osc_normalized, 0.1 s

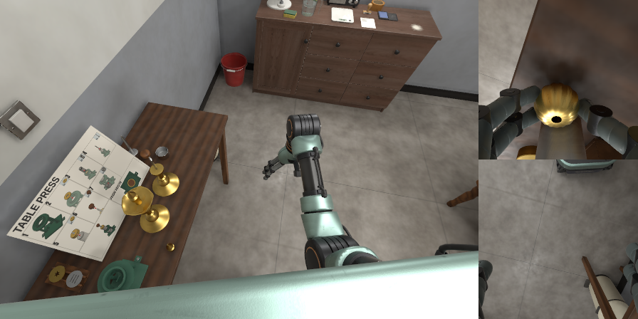R 482 -206 1018, 0 0 -100, 0 100 0, 126, tips 0 -75 146, 12 74 147, -12 74 147. L -12 566 817, 1 -28 -96, 100 8 -1, 33, tips 0 26 145, 12 -25 147, -12 -24 146. Base. Camera 121 -4 1693, 54 -5 -84, -10 -100 0

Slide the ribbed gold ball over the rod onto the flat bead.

[0.000, 0.000, 0.000, 0.000, 0.000, 0.000, -1.00, 0.000, 0.000, 0.000, 0.000, 0.000, 0.000, 0.000, 0.000, 0.000, -0.001, 0.012, 0.055, 0.000, 0.000, 0.000, 0.71, 0.000, -0.016, -0.009, 0.000, 0.013, -0.006, 0.000, 0.013, -0.006, 0.000, 0.000, 0.000]
